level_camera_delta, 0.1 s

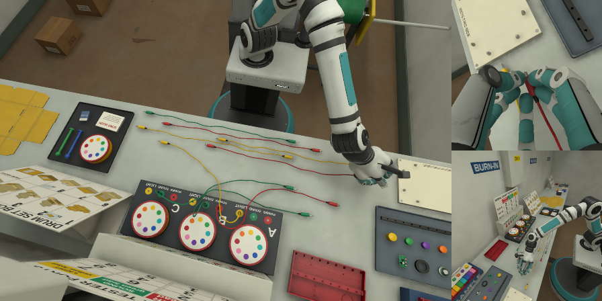R 443 738 214, 65 74 -18, -75 66 6, 19, tips 0 -16 146, 15 -5 146, 12 14 147, -11 14 147, -15 -5 146. Base. Camera 819, -5 92 39, 100 6 0

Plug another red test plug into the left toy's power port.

R475480504488483513484t500500500i499500500m493498498r507497498l501500500 B500500500
